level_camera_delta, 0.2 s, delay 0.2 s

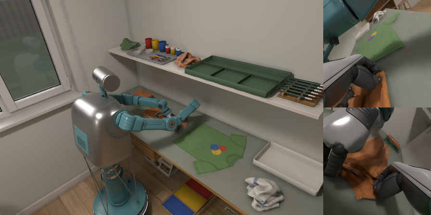R 89 1060 1477, 0 100 0, -65 0 76, 0, tips 14 46 119, 16 58 123, 4 58 123. L 11 1061 1383, 1 100 -1, -88 1 48, 0, tips 16 -46 119, 25 -56 123, 4 -56 123. Base. Camera 1875, -5 52 85, 100 9 0

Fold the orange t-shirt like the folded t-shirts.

R499504502500500500500t506527486i503477490m501489496 L497504502500500501500t504472485i495524489m500512496 B500500500
